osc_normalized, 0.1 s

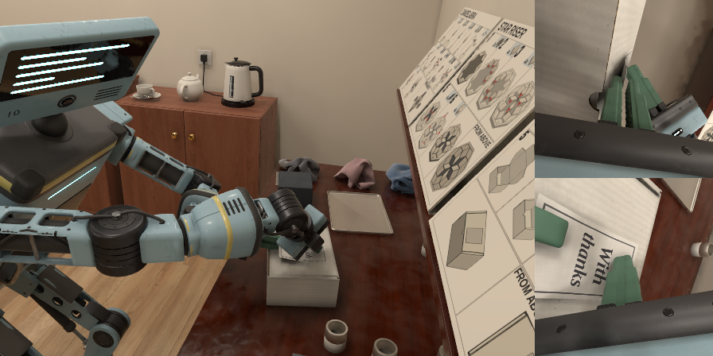R 729 102 95, 28 61 -74, 53 55 65, 0. L 648 96 94, 95 21 -22, 21 5 98, 6. Base. Camera 783 -741 669, -19 88 -43, 97 22 4

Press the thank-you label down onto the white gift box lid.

[0.000, 0.000, 0.000, 0.000, 0.000, 0.000, 1.00, 0.000, 0.000, 0.000, 0.000, 0.000, 0.000, 0.85, 0.000, 0.000, 0.000]
